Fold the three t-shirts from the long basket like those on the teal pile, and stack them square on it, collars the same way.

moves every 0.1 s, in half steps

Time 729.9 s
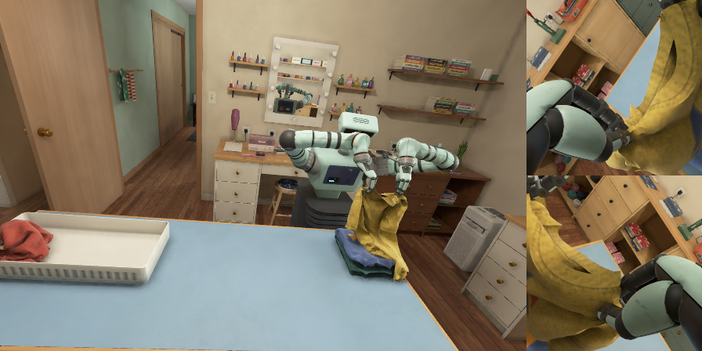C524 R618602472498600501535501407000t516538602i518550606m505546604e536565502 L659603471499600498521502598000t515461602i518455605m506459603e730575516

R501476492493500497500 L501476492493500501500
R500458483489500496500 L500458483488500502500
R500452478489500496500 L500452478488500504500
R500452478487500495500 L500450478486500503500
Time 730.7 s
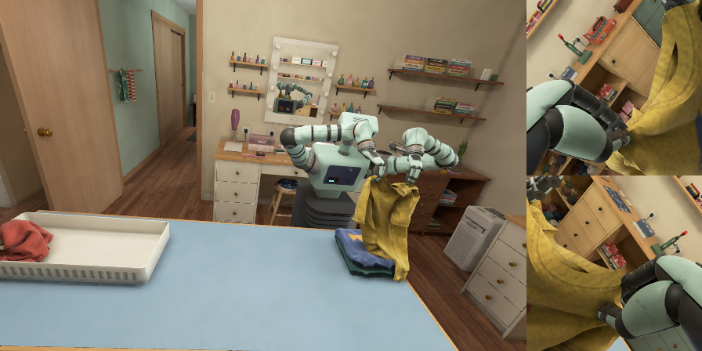C524 R618585462504599484535484408000t516538602i518550606m505546604e536563503 L659585461495598481520519596000t515461602i518455605m506459603e728572516

R499452480487500495500 L500450478486500503500
R499452480485500494500 L500452478486500503500
R499452480485500494500 L500452478484500502500
R500452478487500495500 L500450478484500502500
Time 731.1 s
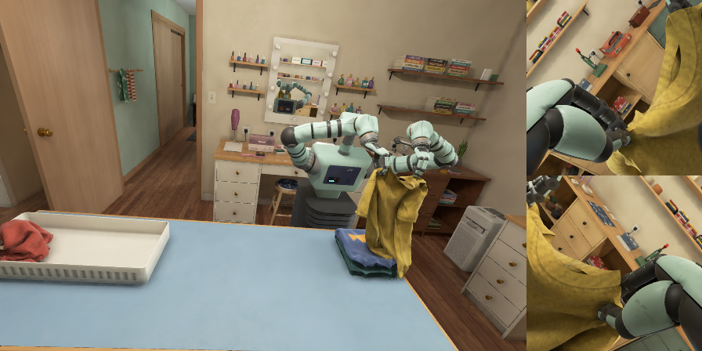C524 R618575456508596474534473410000t516538602i518550606m505546604e537562503 L659574455493595471520530593000t515461602i518455605m506459603e726570515

R499450480488500497500 L499448482486500503500
R497448481486500497500 L498450484488500502500
R496448483487500495500 L498450484488500502500
R498450484489500496500 L498448484488500504500
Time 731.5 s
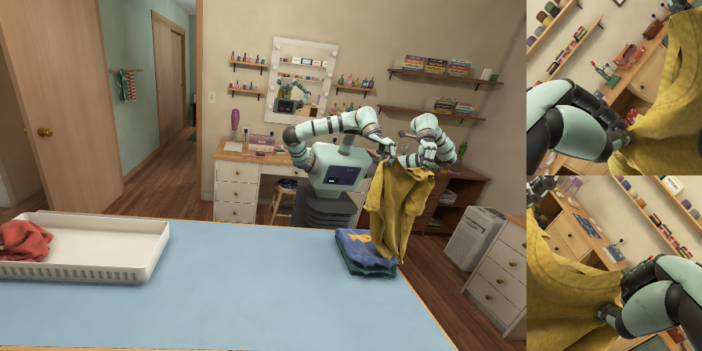C524 R618564451511593466533464413000t516539602i518550606m505546604e539561503 L659563450491592463519538590000t515461602i518455605m506459603e722568514

R500450485489500496500 L498448484486500503500
R498448484487500495500 L500448483487500501500
R498448484487500495500 L500450483488500502500
R498448484489500496500 L498450484488500504500
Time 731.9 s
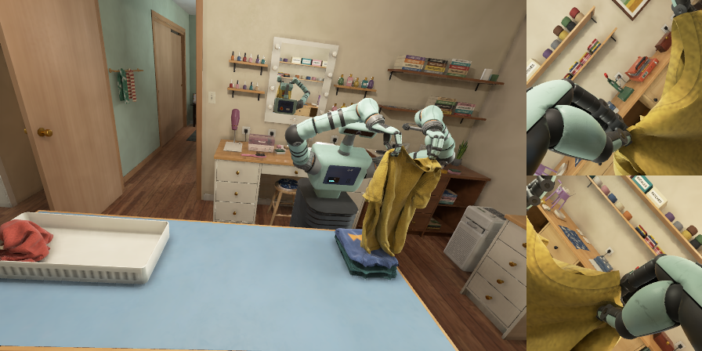C524 R618553446514590458532456416000t516539602i518550606m505546604e542559503 L659552445490589455519546587000t515461603i518455605m506459603e718566512

R498450484489500496500 L498448484486500503500
R498450484486502497500 L500448485487500501500
R498450484486502497500 L500450485487500501500
R498448484489500496500 L497450486486498503500
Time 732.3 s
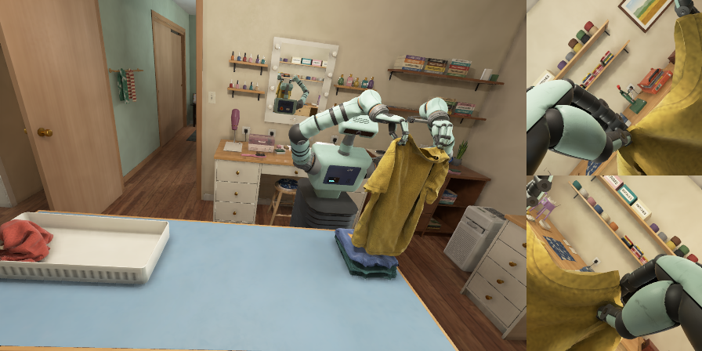C524 R617542441516586451530448420000t516539602i518550606m505546604e546557503 L659541440488584447518554582000t515462603i518455605m506459603e714563511

R498448484489500496500 L497448486488498504500
R496452483489500496500 L499452487488500502500
R499472493493500497500 L499470493491500501500
R500490500
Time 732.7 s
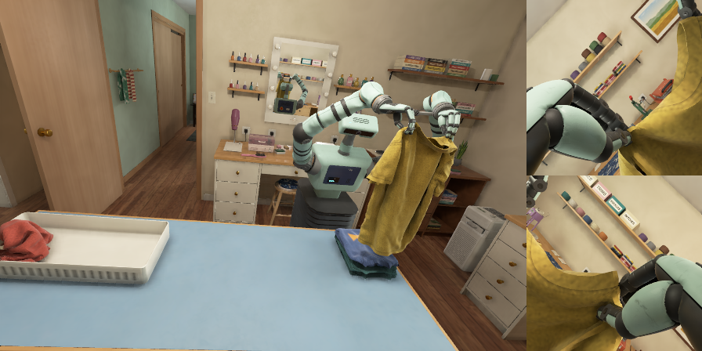C524 R617534438519582446529443423000t516539602i518550606m505546604e550556503 L658532437487580441517560578000t515462603i518455605m506459603e709561511

hold
R500496504498500499500
hold
hold
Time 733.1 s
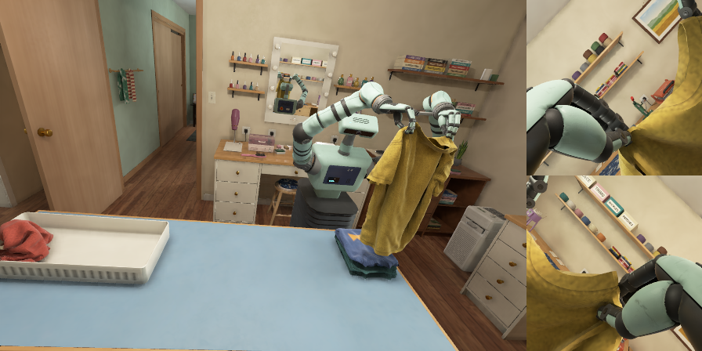C524 R617533438519581445529442424000t516539602i518550606m505546604e550556503 L658532437487580441516561578000t515462603i518455605m506459603e709561511

hold
R499498502
L499498502
hold
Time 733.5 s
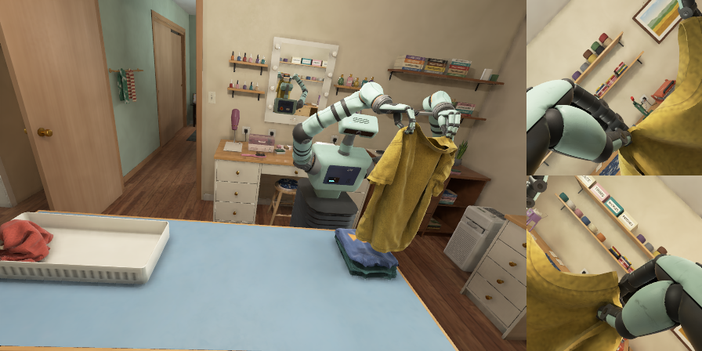C524 R617533437519581445529442424000t516539602i518550606m505546604e550556503 L658532437487580441516561578000t515462603i518455605m506459603e709561511

hold
hold
hold
hold
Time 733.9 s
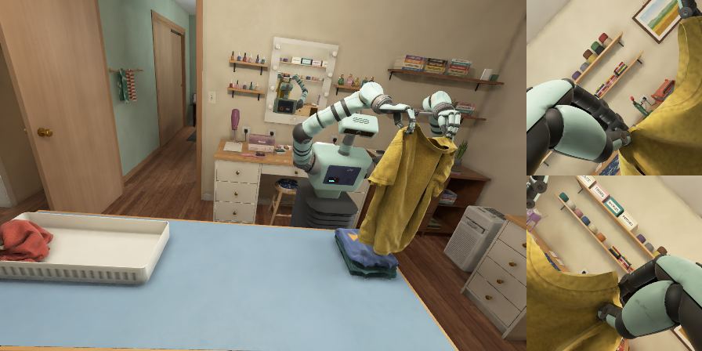C524 R617534437519581445529442424000t516539602i518550606m505546604e550556503 L658532436487580441516561578000t515462603i518455605m506459603e709561511

L501496503
hold
hold
hold
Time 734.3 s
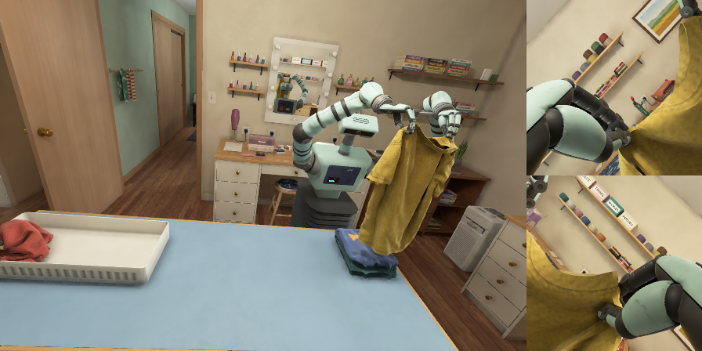C524 R617534437519581445529442424000t516539602i518550606m505546604e550556503 L658532436487580441516561578000t515462603i518455605m506459603e709561511

hold
hold
hold
hold
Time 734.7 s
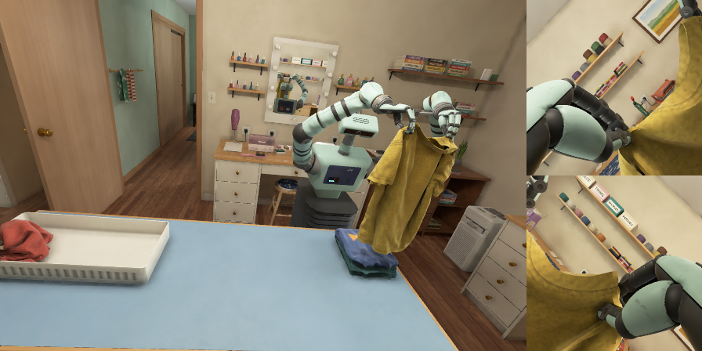C524 R617534437519581445529442424000t516539602i518550606m505546604e550556503 L658532436487580441516561578000t515462603i518455605m506459603e709561511

hold
hold
hold
hold
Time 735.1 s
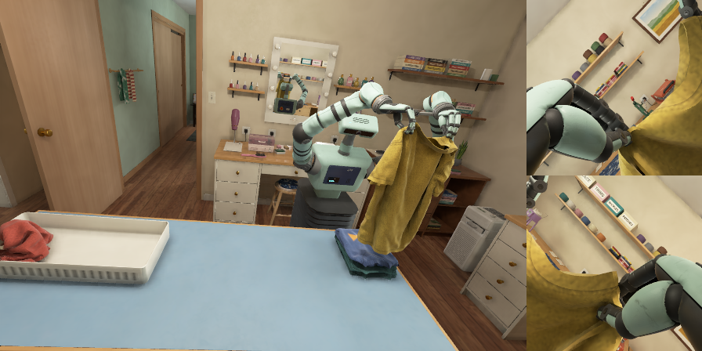C524 R617534437519581445529442424000t516539602i518550606m505546604e550556503 L658532436487580441516561578000t515462603i518455605m506459603e709561511

hold
hold
hold
hold
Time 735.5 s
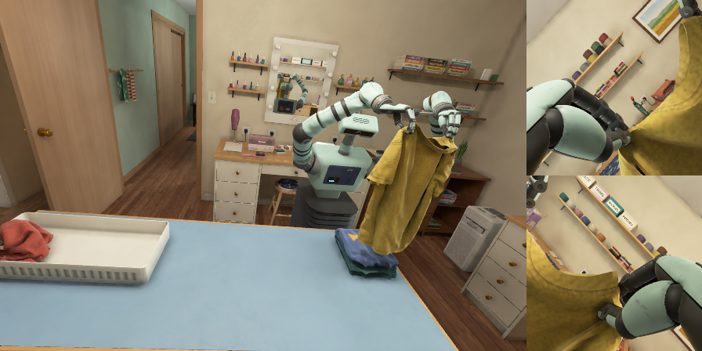C524 R617534437519581445529442424000t516539602i518550606m505546604e550556503 L658532436487580441516561578000t515462603i518455605m506459603e709561511

hold
hold
hold
hold
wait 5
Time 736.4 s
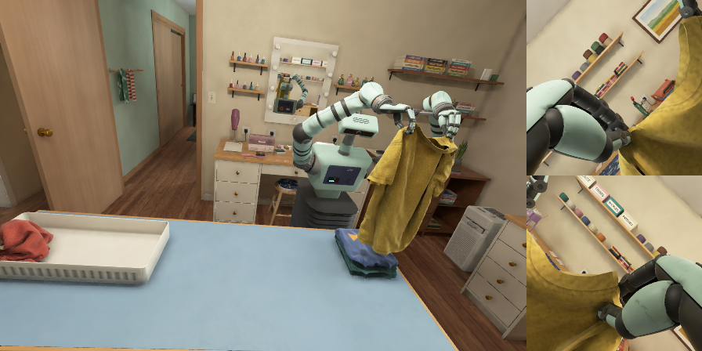C524 R617534437519581445529442424000t516539602i518550606m505546604e550556503 L658532436487580441516561578000t515462603i518455605m506459603e709561511

B500498500
B501492500
B503484500
B504475500
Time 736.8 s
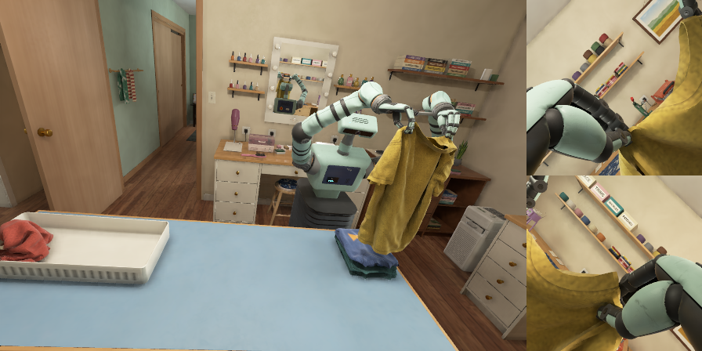C524 R615533437518581445529442424000t516539602i518550606m505546604e546556502 L656532436487579441516561578000t515462603i518455605m506459603e705561510

B505468500
B507461500
B508454501
B508449501
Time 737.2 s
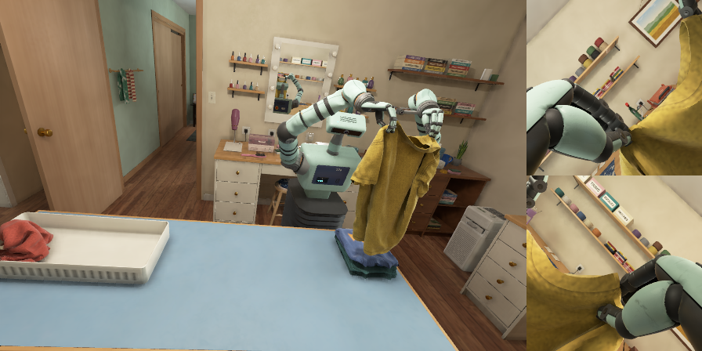C524 R597533432519581445529442424000t516539602i518550606m505546604e529556497 L638532431487579441516561578000t515462603i518455605m506459603e688561506

B509444500
B510439500
B510436501
B511434500
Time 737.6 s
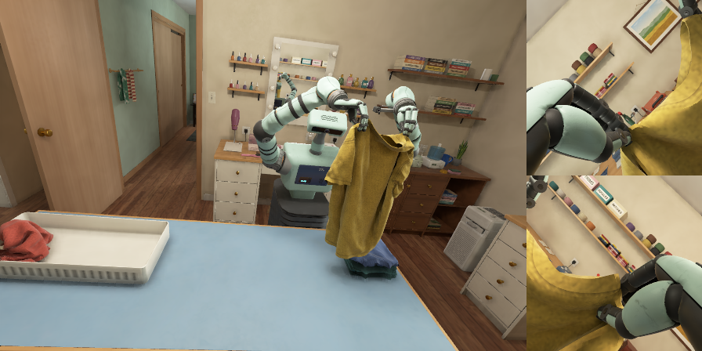C524 R571534426519581445529442424000t516539602i518550606m505546604e503556491 L612532425487580441516561578000t516462603i518455605m506459603e662561500

B511433500
B511432501
B511433501
B511435500
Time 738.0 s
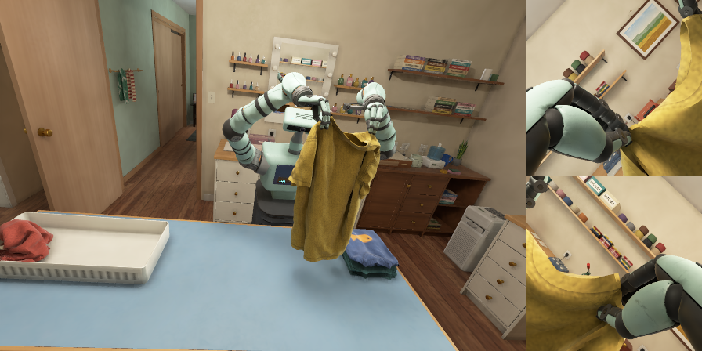C524 R541534419519581445529442424000t516539602i518550606m505546604e473556484 L582532418487580441516561578000t516462603i518455605m506459603e633561492

B510437500
B510440500
B509446500
B508451501
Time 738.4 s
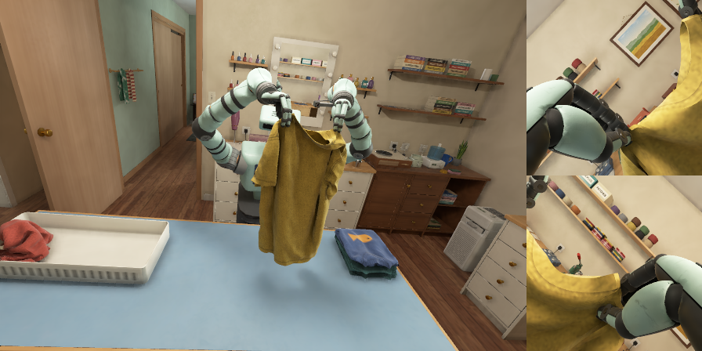C524 R514534412519581445529442424000t516539602i518550606m505546604e447556477 L555532411488580441516561578000t516462603i518455605m506459603e607561486

B507457501
B506463500
B505470500
B504478500
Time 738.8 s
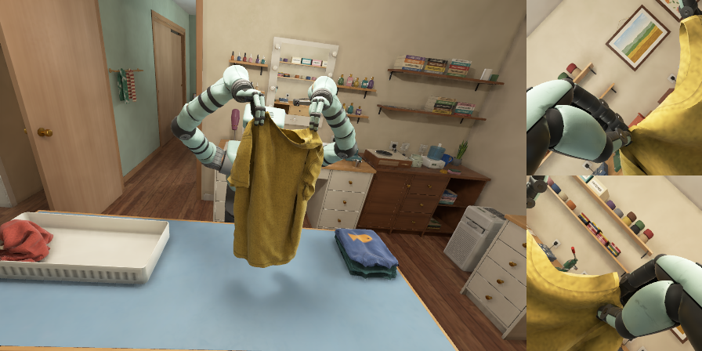C524 R498534408519581445529442424000t516539602i518550606m505546604e431556473 L539532407488580441516561578000t516462603i518455605m506459603e590561482

B502487500
B501495500
hold
hold
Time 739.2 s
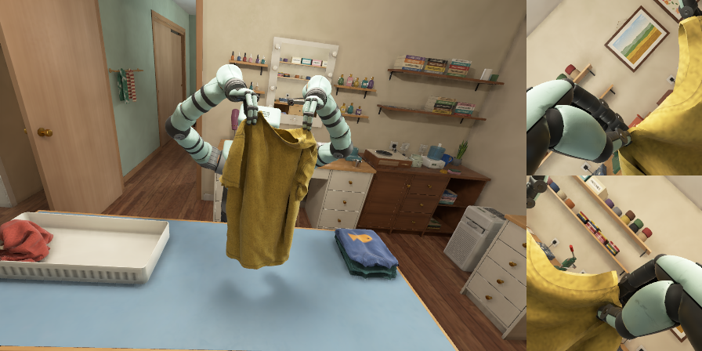C524 R495533407519581445529442424000t516539602i518550606m505546604e427556472 L536532406487580441516561578000t516462603i518455605m506459603e587561481

hold
hold
hold
hold
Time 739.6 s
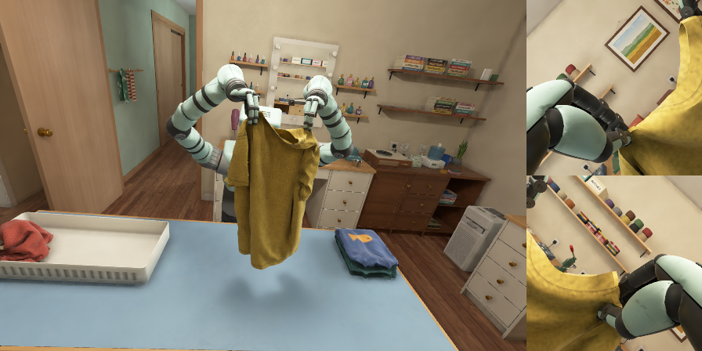C524 R495534407519581445529442424000t516539602i518550606m505546604e427556472 L536532406487580441516561578000t516462603i518455605m506459603e587561481

hold
hold
hold
hold
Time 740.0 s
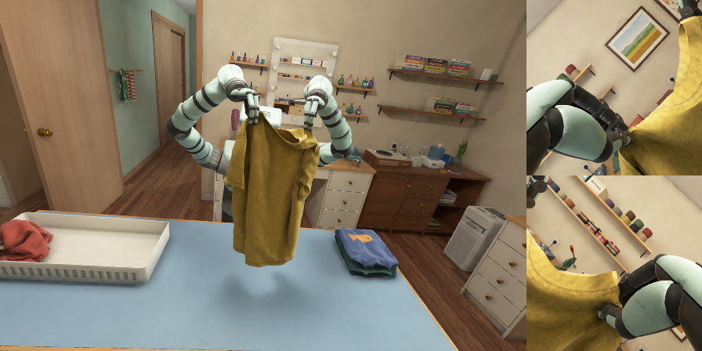C524 R496533407519581445529442424000t516539602i518550606m505546604e427556472 L537532406487580441516561578000t516462603i518455605m506459603e587561481

hold
R501510481496500499500 L500512478496500500500
R502522458491502496500 L503526456491500501500
R503530445491502496500 L505530446490498503500
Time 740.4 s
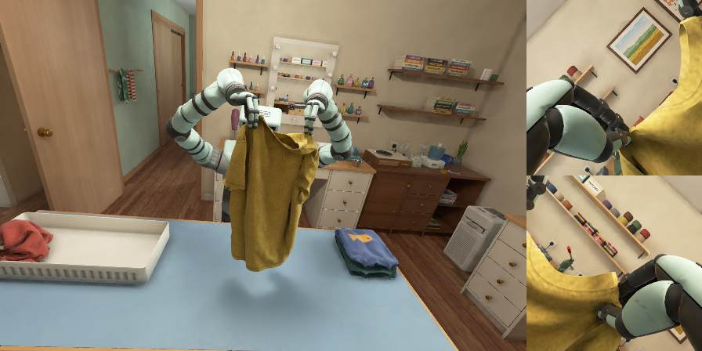C524 R496536402520579442528439426000t516539602i518550606m505546604e427559470 L537535401487578438516563576000t516462603i518455605m506459603e587564479

R501530444491502496500 L503530445490498503500
R501528449489502496500 L503528450488500502500
R502526453488500497500 L504528452488500502500
R502528453488500497500 L504528452488498502500
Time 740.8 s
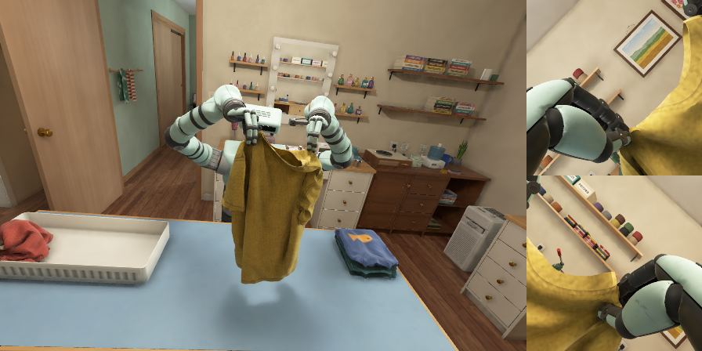C524 R496543389521574437526433430000t516539602i518550606m505546604e428565465 L538542388486573433514569571000t516462603i518455605m506460603e587571475

R501528449489502496500 L503528450488498502500
R502528447491502496500 L504528448488500502500
R503530450491502496500 L504528448488500502500
R502530451489502496500 L503528450488498502500
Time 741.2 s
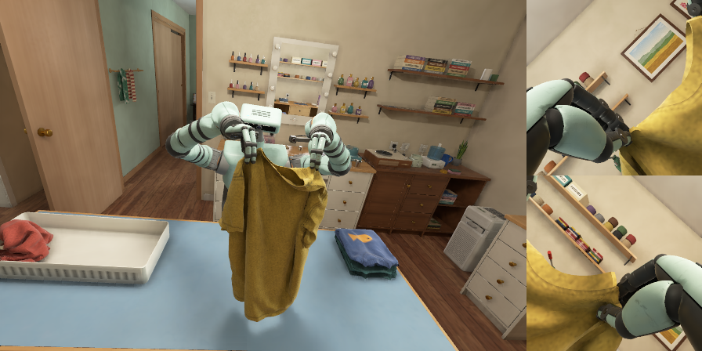C524 R497550376522569431523428435000t516539602i518550606m505546604e430571461 L538549375486567427513574566000t516462603i518455605m506460603e584577471

R502528451489502496500 L502528451488498502500
R501528451489502496500e523524486 L503528450488498502500
R501526455489502496500 L502526453490500503500e474518485
R498518473 L502520473493500501500
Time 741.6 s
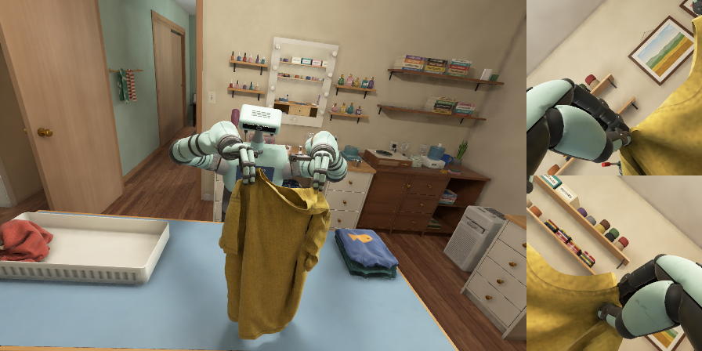C524 R497557364523563426520422440000t516539602i518550606m505546604e434576458 L539555363486561422511579560000t516462603i518455605m506460603e580582467

R500510494 L500510494
R500508504 L500508504
R500508504 L500506506
R499510502 L499508502
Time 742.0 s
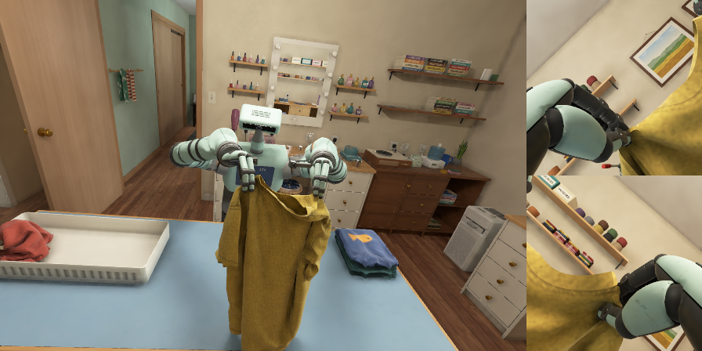C524 R497560363523562425520422441000t516539602i518550606m505546604e434578457 L539558362486560421511580559000t516462603i518455605m506460603e581583467

R500512500 L500510500
R499510502 L499510502
R500510506 L500510506
R498514521502500501500 L499514523503500499500
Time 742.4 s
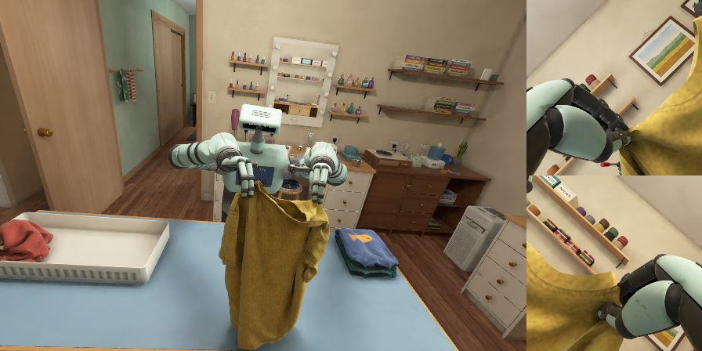C524 R497563362523562425520422441000t516539602i518550606m505546604e433580457 L539561362486560421511580559000t516462603i518455605m506460603e582585466

R497518535504500501500 L498518538504500500500
R495520543506500502500 L496520542506500500500
R497520544507500503500 L496520542507500499500
R499522540507500503500 L496522542507500499500
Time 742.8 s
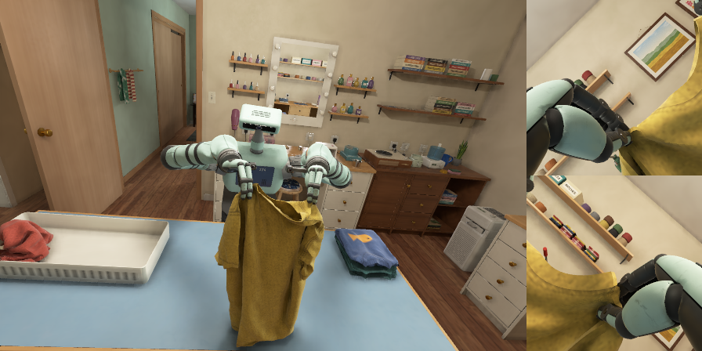C524 R497568371522565428521424438000t516539602i518550606m505546604e426582458 L538566370486563424511577562000t516462603i518455605m506460603e589588468

R499522540506500502500 L496524542507500499500
R495530543506500502500 L495528543507500499500
R497538546507498503500 L495532545507500499500e526510510
R496538548508498501500 L494536547507502499500
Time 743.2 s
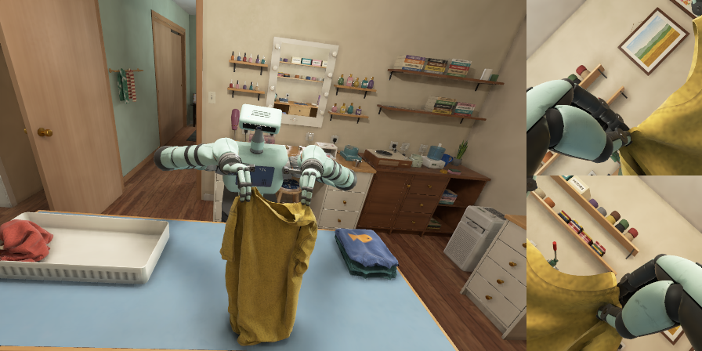C524 R496576380521569430522427435000t516539602i518550606m505546604e419584459 L537573379487567427511574566000t516462603i518455605m506460603e595591470

R496538548508500501500 L496538548509502499500
R498538547507500503500e479504509 L497540546509500499500
R498540547509500504500 L497540546509500499500
R496540548509500504500 L498540549510500497500
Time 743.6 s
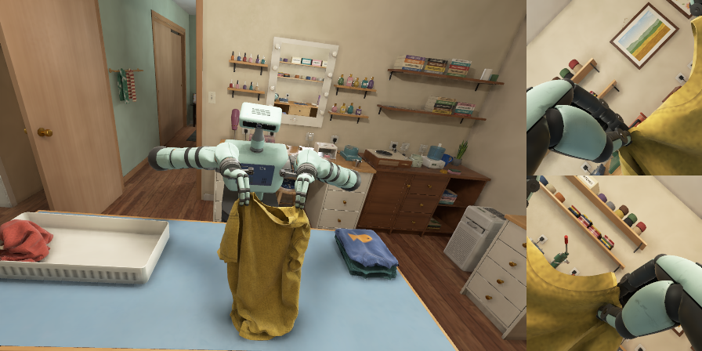C524 R495585390520573434523431431000t516539602i518550606m505546604e413585461 L537583389487571431512571570000t516462603i518455605m506460603e601593474

R497544546507500503500 L496544548510500497500
R497540544507500503500 L495540545507500499500
R497540544507500503500 L495538543507500499500
R498540549507500503500 L497538546509500499500
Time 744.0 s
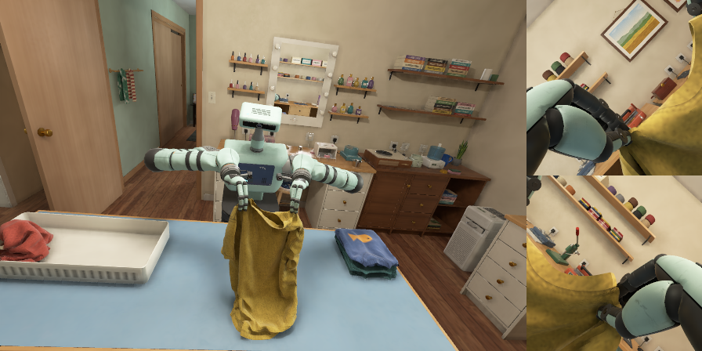C524 R495595400519576438525435428000t516539602i518550606m505546604e409588463 L536593399488575435513567574000t516461603i518455605m506460603e605596476

R497538550508500501500 L496540548509500499500
R498538549508500501500e490502504 L496540548508500497500
R498540547509500504500 L496538548508500497500e513510505
R499538545509500504500 L497540546509500499500
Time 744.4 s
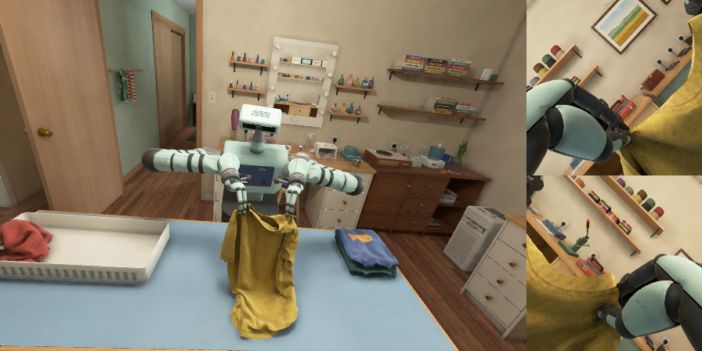C524 R494605411518580443525440424000t516539602i518550606m505546604e406589464 L535603410489578439514562577000t516461603i518455605m506460603e609600478

R498534547507500503500 L496536548509500499500
R496540548507500503500 L495542550509500499500
R497540546507500503500 L496540548507500499500
R497540546507500503500 L497540546508500497500
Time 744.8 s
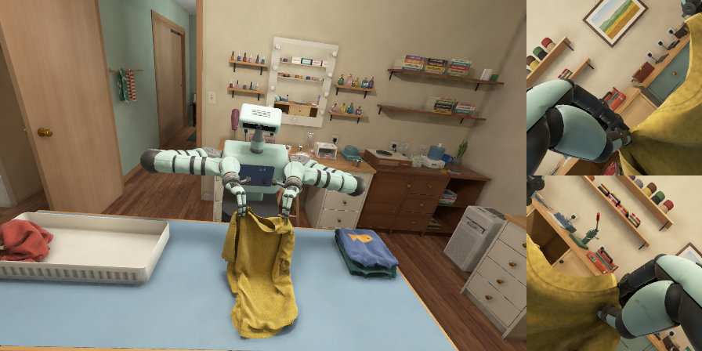C524 R493614421516583447527444421000t516539602i518550606m505546604e404591465 L534613420489582443514558580000t516461602i518455605m506460603e611602479

R498538542507500503500 L497536540507500499500
R498520525 L497520525504500500500
R500504511
R499498504502500501500 L500498504
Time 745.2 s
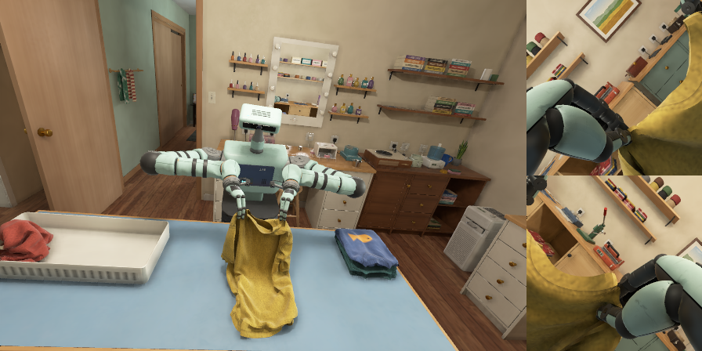C524 R493620427515585449527447420000t516539602i518550606m505546604e404592464 L534618426490583446514555582000t516461602i518455605m506460603e611603480

hold
hold
R501496503 L499496502
hold
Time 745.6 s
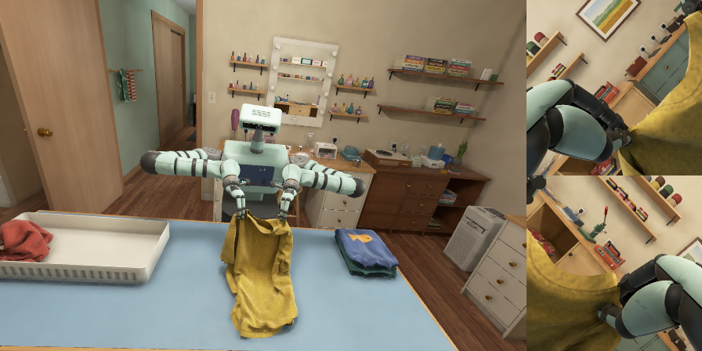C524 R493620427515585450527448419000t516539602i518550606m505546604e404592464 L534618426490584446514555582000t516461602i518455605m506460603e611603480

hold
hold
L499498502
R500498500 L500498500 B499500500
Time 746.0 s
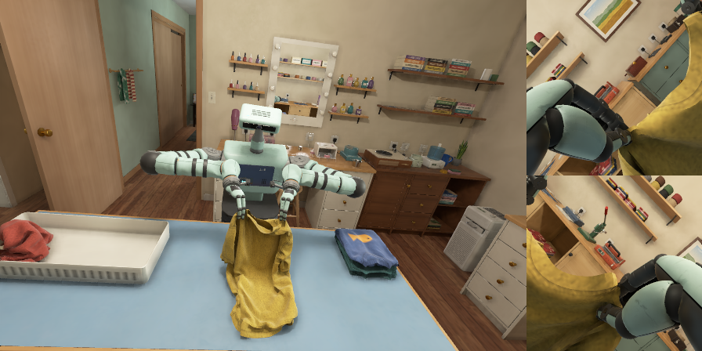C524 R493620427515585450527448419000t516539602i518550606m505546604e404592464 L534618426490584446514555582000t516461602i518455605m506460603e611603480

R501498496 L499496497 B497500500
R501496496 L500496496 B496500500
R500494496 L500496496 B496500500
R501496492 L500496494 B495500500
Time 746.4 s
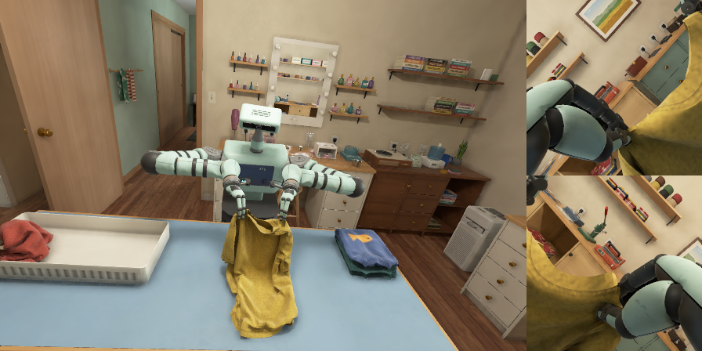C524 R493619427515585450527448419000t516539602i518550606m505546604e404592466 L534618426490584446514555582000t516461602i518455605m506460603e611604481

R500498489 L502498490 B494500500
R500498489 L501496487 B493500500
R501496487 L501496487500500500500 B492500500
R502496486 L501496487 B491500500
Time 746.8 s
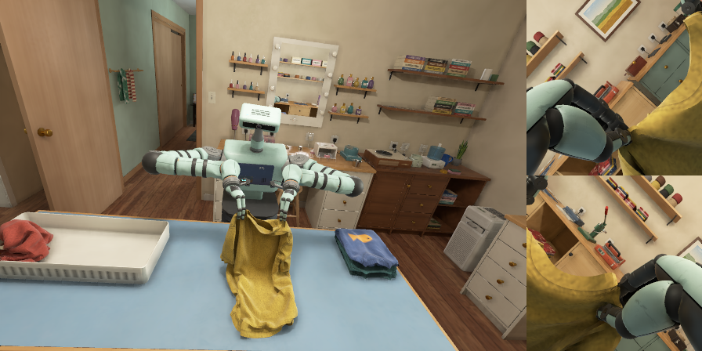C524 R493620427515585450527448419000t516539602i518550606m505546604e404593468 L534618426490584446514554583000t516461602i518455605m506460603e610604484

R502496484 L502496484 B490500500
R503496482 L501496481 B489500500
R503496482 L501496481 B489500500
R502496479 L502496479 B488500500
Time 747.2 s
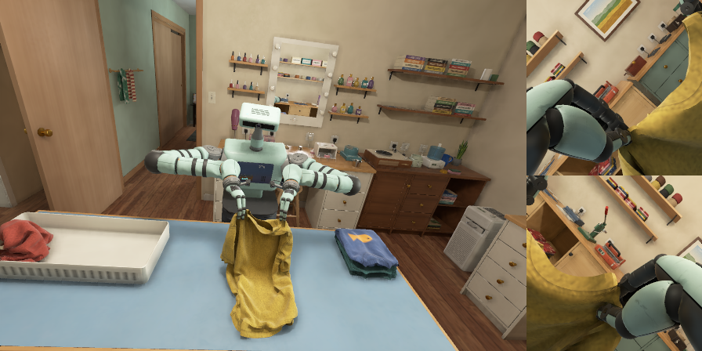C524 R493620427515585450527448419000t516539602i518550606m505546604e404594472 L534618426490584447514554583000t516461602i518455605m506460603e609605488

R501498477 L503496477e497498497 B487500500
R501496477 L503496477 B487500500
R501494477 L501496477 B486500500
R503496475e508500497 L502496473 B485500500
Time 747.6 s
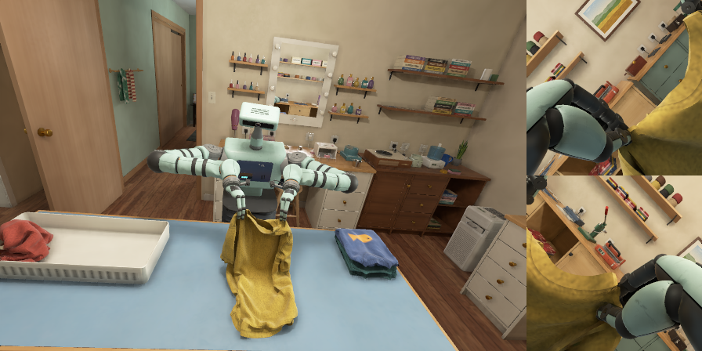C524 R493620427515585450527448419000t516539602i518550606m505546604e405595478 L534618426490584447514554583000t516461602i518455605m506460603e608605493

R504498474 L502496473 B485500500
R502496473 L502496475 B485500500
R501500470 L503500471 B484500500
R503498471 L503498471 B484500500
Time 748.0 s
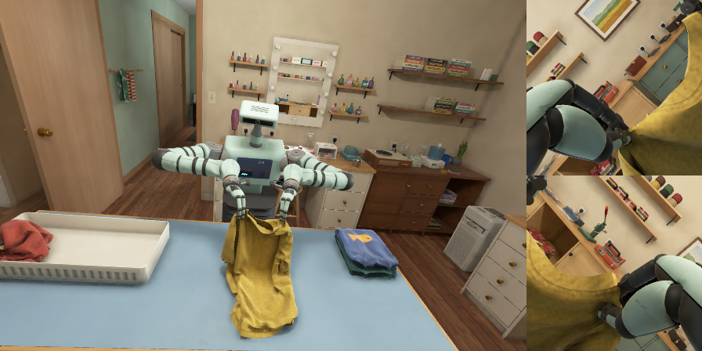C524 R493620427515585450527448419000t516539602i518550606m505546604e406595483 L534618426490584447514554583000t516461602i518455605m506460603e606605499

R503496471 L503496471 B484500500
R501494470 L503494471 B484500500
R501496470 L503496471 B483500500
R503496471 L501496470 B483500500
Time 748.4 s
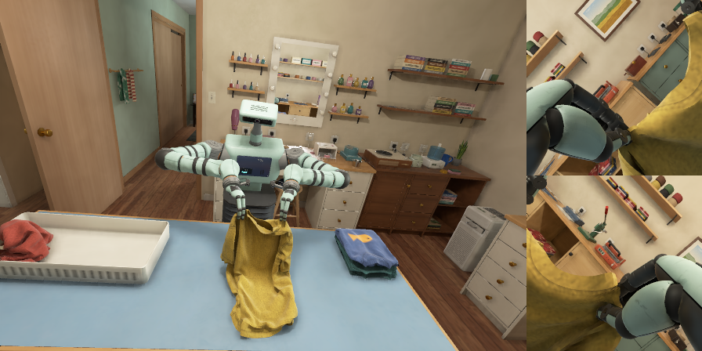C524 R493620427515585450527448419000t516539602i518550606m505546604e408596489 L534618426490584447514554583000t516461602i518455605m506460603e603606505

R503496471 L501496470 B483500500
R501496470 L503496471 B484500500
R503496471 L503498471 B484500500
R504496469 L504498469 B483500500
